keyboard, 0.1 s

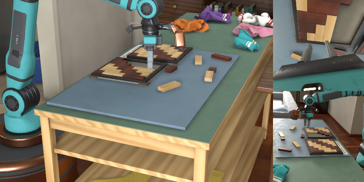R 49 542 1619, 0 100 1, 7 -1 100, 45. Camera 612, 0 38 93, 100 1 0

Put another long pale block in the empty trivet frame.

> d7 s12 q4
